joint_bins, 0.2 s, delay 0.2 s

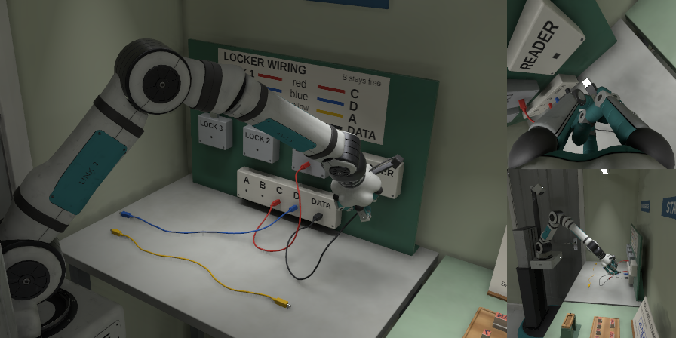R joints 33 33 90 52 29 116, 727 -312 180, 68 2 -73, -72 16 -67, 20, tips 0 20 121, -21 6 82, 13 9 143, -13 11 143, 11 13 100. Torso joints 613. Base. Camera -394 -711 788, 77 48 -41, 53 -85 1

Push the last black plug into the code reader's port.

119 137 107 97 134 155 8 128 128 128 128 128 128 128 128 128 128 128 128 128 128 128 128 128 128 128
